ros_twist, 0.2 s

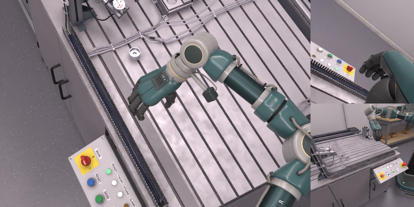R 315 -542 198, 0 0 -100, 75 67 0, 60, tips 14 10 124, 21 84 125, 4 84 125, -12 85 122, -27 87 110. Camera 215 21 1366, 8 -44 -89, -95 -29 6

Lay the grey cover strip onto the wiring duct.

twist: {linear: {x: -0.018, y: -0.004, z: -0.150}, angular: {x: -0.01, y: -0.01, z: 0.07}}
gripper: {position: 0.060}
thumb: {thumb_x: 0.000, thumb_y: 0.000, thumb_z: 0.000}
index: {index_x: 0.000, index_y: 0.000, index_z: 0.000}
middle: {middle_x: 0.000, middle_y: 0.000, middle_z: 0.000}
ring: {ring_x: 0.000, ring_y: 0.000, ring_z: 0.000}
little: {little_x: 0.000, little_y: 0.000, little_z: 0.000}
